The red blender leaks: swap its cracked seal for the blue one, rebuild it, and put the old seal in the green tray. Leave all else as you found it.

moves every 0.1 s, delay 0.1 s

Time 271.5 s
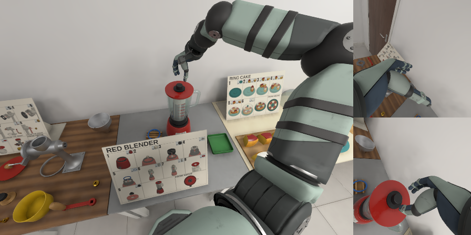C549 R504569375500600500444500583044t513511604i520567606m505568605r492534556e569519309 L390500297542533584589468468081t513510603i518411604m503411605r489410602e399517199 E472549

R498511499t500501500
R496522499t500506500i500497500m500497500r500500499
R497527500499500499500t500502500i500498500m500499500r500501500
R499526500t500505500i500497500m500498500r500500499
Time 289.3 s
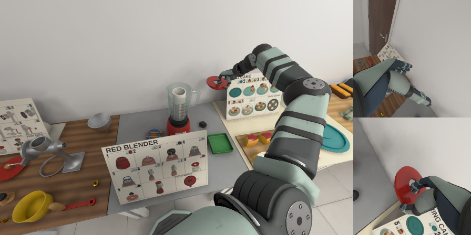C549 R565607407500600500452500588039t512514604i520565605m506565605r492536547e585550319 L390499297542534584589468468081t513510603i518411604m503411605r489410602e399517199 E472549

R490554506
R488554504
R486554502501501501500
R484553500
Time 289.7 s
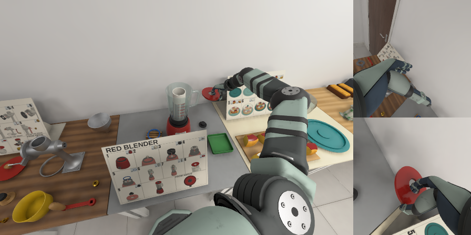C549 R561634411500600500454500589039t512514604i520565605m506565605r492536547e582562324 L390499297542533584589468468081t513510603i518411604m503411605r489410602e399517199 E472549

R483553498500501500500
R482553497500501500500e483531509
R483551497
R486546497
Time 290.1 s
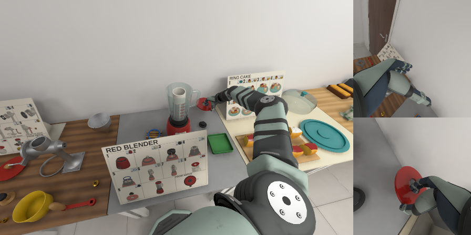C549 R554657410500600499455501589039t512514604i520565605m506565605r492536547e575575328 L390499297542534584589468468081t513510603i518411604m503411605r489410602e399517199 E472549

R490535497
R496523497
R499512498t502519496i500492499m499490497
Rt502516498i500494500m499491498
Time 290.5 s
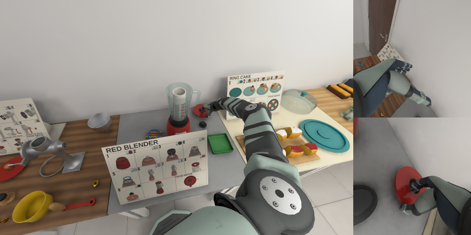C549 R552668410500600500455500589039t512513604i520565605m506565605r492536547e570582329 L390499297542533584589468468081t513510603i518411604m503411605r489410602e400517199 E472549

Rt502517497
R500502499500500500500t502519496i500492499m499490498
Rt502521495i499491498m499489497
R500501498t502523495i499490499
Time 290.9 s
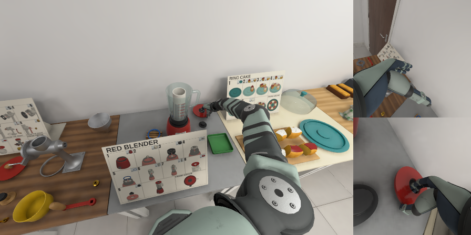C549 R551668410500600501455500589039t512513604i519565605m505565605r492536547e570583329 L390499297542533585589468468081t513510603i518411604m503411605r489410602e399517199 E472549

hold
Ri500491499
Rt501512498i500496499m500494499
Rt501500500i500500499m500499500
Rt500499500i500501500m500501500
hold
Rt500499500i500501500m500501500
Ri500501500m500501500
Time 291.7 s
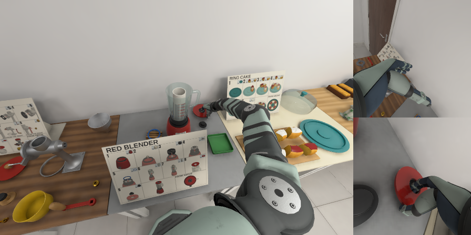C549 R551669410500600500455500589043t512511604i519567605m505567605r492536547e570583329 L390499297542533584589468468081t513510603i518411604m503411605r489410602e400517199 E472549

Rt500495500i500505500m500505500
Rt500493500i500508500m500507500r500499504
Ri500506500
Rt500497500r500499504
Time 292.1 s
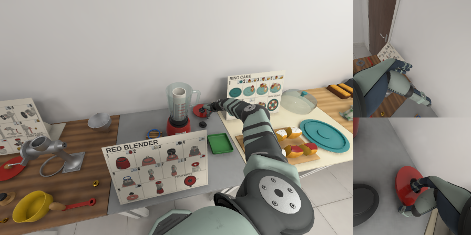C549 R552669410500600500455500589054t512506604i519573605m506572605r492535549e570583329 L390499297542533584589468468081t513510603i518411604m503411605r489410602e399517199 E472549

Ri501500500r500499505
hold
R500492499r500499503
R500481499r500500502
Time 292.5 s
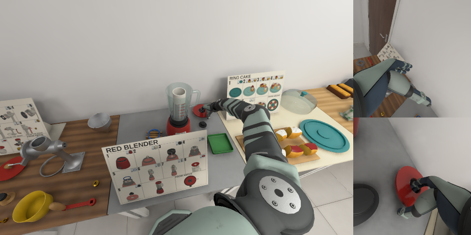C549 R551669410500600500455500589057t512504604i520574605m506574605r492534554e571582329 L390499297542533584589468468081t513510603i518411604m503411605r489410602e399517199 E472549

R501468497501500501500
R501457492503500502500
R501450488505500502500
R501446485507499503500e538477477
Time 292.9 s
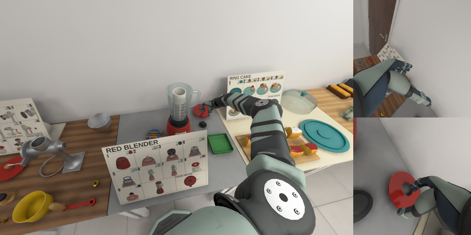C549 R552654408498600503455496589057t512504604i520574605m506574605r492534556e582570324 L390499297542533584589468468081t513510603i518411604m503411605r489410602e400517198 E472549

R500446484508499504500e536485474
R498447484509499505500e533493473
R496447484509499505500
R495448483510500505500
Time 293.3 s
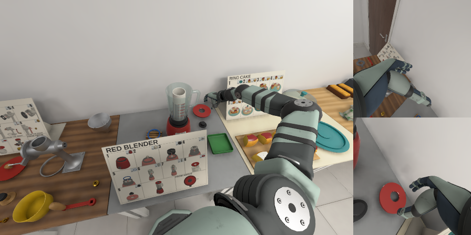C549 R551635403493599514455484588057t512504604i520574605m506574605r492534556e594567315 L390499297542533584589468468081t513510603i518411604m503411605r489410602e399517199 E472549

R493448481510499505500
R492450479510499506500
R490451478511499506500
R487452478511499506500
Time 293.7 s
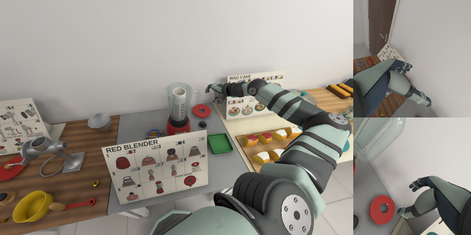C549 R547610395484594531456465583057t512504604i520574605m506574605r492534556e606570301 L390499297542533584589468468081t513510603i518411604m503411605r489410602e399517199 E472549

R484453477511499506500
R481455475510498506500
R478458474509498505500
R474460474507498504500
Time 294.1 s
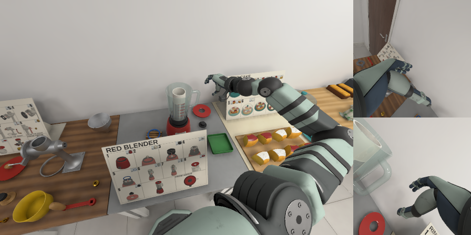C549 R540590386475586545458449575057t512504604i520574605m506574605r492534556e609574296 L390499297542533584589468468081t513510603i518411604m503411605r489410602e399517199 E472549

R469463473505498503500
R464467473502497501500
R461473475497497498500
R458480478491497495500
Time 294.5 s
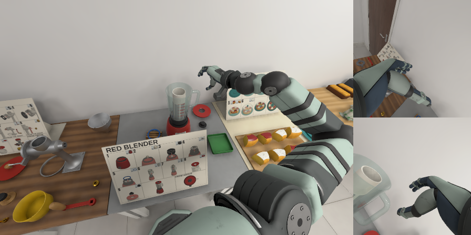C549 R526575376471583548457444571057t512504604i520574605m506574605r492534556e605566302 L389499297542533585589468468081t513510603i518411604m503411605r489410602e399517199 E472549

R459488484487497492500
R465495491485498491500
R472501496484499490500
R478505501485499490500e463472521
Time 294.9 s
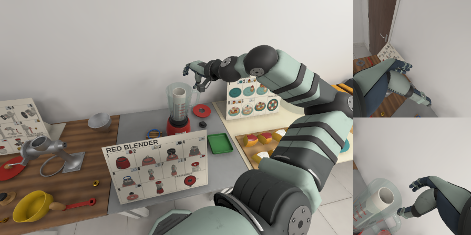C549 R511572370480593530449464578057t512504604i520574605m506574605r492534556e591547313 L390500297542533585589468469081t513510603i518411604m503411605r489410602e400517199 E472549

R482507505485498490500
R485510509485498490500
R488510511487499491500e465478510
R491510512490500493500e471481506
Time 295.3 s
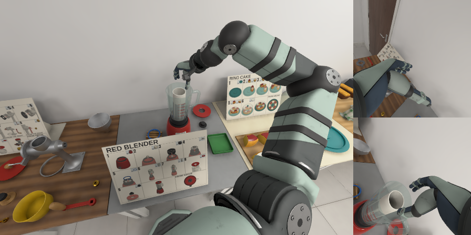C549 R503576372495600508444490582057t512504604i520574605m506574605r492534556e576538320 L390499297542533585589468468081t513510603i518411604m503411605r489410602e399517199 E472549

R495505509494500496500e480487503
hold
hold
R502500499500500500500
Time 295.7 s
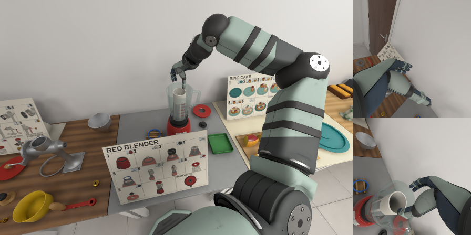C549 R502578375500600500444500583057t512504604i520574605m506574605r492534556e572535320 L390500297542533585589468468081t513510603i518411604m503411605r489410602e400517199 E472549

hold
hold
hold
hold
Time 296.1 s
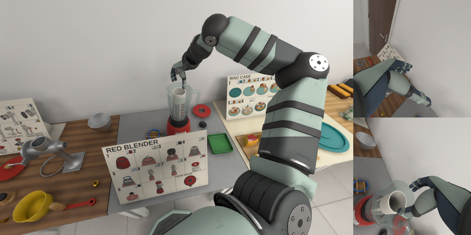C549 R502578375500600500444500583057t512504604i520574605m506574605r492534556e571535320 L390499297542533585589468468081t513510603i518411604m503411605r489410602e400517199 E472549

hold
R502507498t501497500i500504500m500504500
R502516498t501494500i500507500m500507500
R501522499t500491500i500510500m500510500
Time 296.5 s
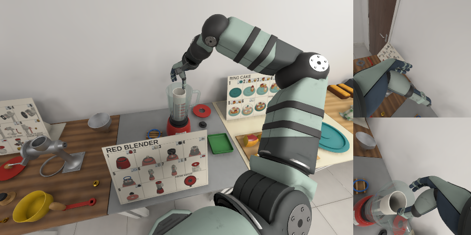C549 R502580375500600500444500583061t512503604i520576605m506576605r492534556e572536321 L390499297542533585589468468081t513510603i518411604m503411605r489410602e400517199 E472549

R501523500t500493500
R501522499
R501520499
R501512499
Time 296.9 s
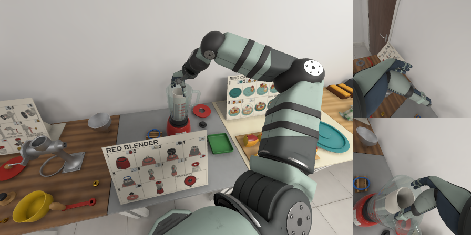C549 R502590375500600500444500583077t513494604i520585605m506584605r492534556e574540322 L390499297542533584589468468081t513510603i518411604m503411605r489410602e400517199 E472549

hold
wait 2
Rt500504500i500496500m500497500
Rt500505500i500495500m500495500
Ri500495500
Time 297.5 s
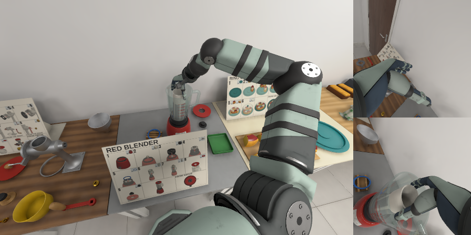C549 R502592375500600500444500583073t513497605i520582606m506582605r492534556e574541322 L390499297542533585589468468081t513510603i518411604m503411605r489410602e400517199 E472549

Rt500504500i500496500m500495500
Rt500505500i500495500m500495500
Rt500505500m500495500
Rt500504500i500496500m500495500
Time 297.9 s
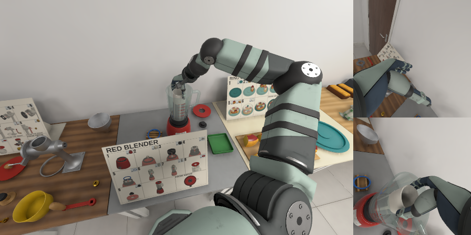C549 R502592375500600500444500583061t513502605i520576605m505576605r492534556e574541322 L390499297542533584589468468081t513510603i518411604m503411605r489410602e400517199 E472549

Rt500504500i500495500m500495500
Rt500499500m500500499
Rt500501500i499500500m500499500
Rt500507500i499499500m500497500r500500499
Rt500514500i499496500m500494500r500500497
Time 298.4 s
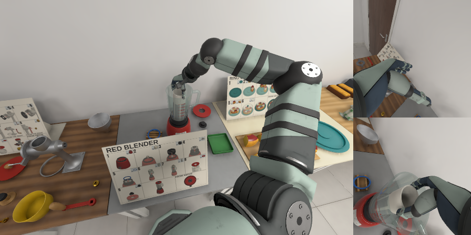C549 R502592375500600500444500583058t513503604i520573605m505574605r492534555e574541322 L390499297542533584589468468081t513510603i518411604m503411605r489410602e400517199 E472549

Rt500516500i500493500m500493499
Rm500492499
Rt501515499i500492500m500491499r500500498
Rr500500498
Rr500500498
Rr500500498
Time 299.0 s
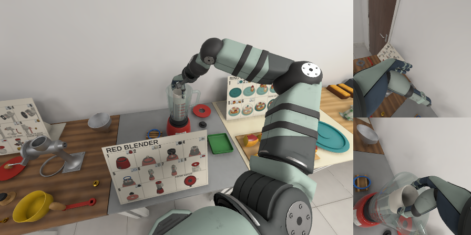C549 R502592375500600500444500583055t513505605i520572605m506573605r492534550e574541322 L390499297542533584589468468081t513510603i518411604m503411605r489410602e400517199 E472549

hold
R501495498r500500498
R501487498
R500474499
R500461499r500501499
